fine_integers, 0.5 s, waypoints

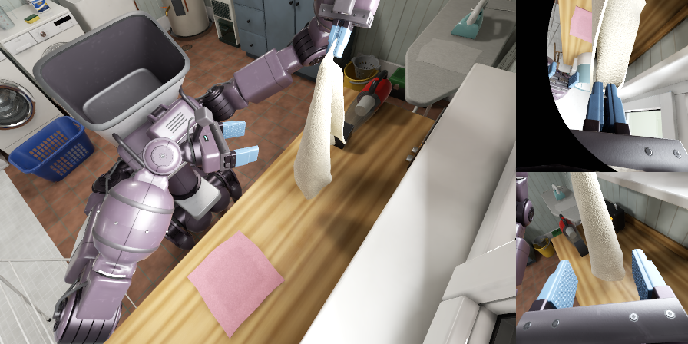R 588 29 406, 46 85 -25, 88 -48 -1, 71. L 655 259 517, 8 -57 -82, 99 15 0, 3. Camera 879 -204 820, -43 37 -82, 76 64 -11
58834,2943,40611,-17924,-10636,-13821,7051,65536,25872,51716,17134,19862,-5446,328

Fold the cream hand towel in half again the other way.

58864,3217,40611,-18083,-10390,-13622,7051,65560,25903,51781,17386,19525,-5403,349
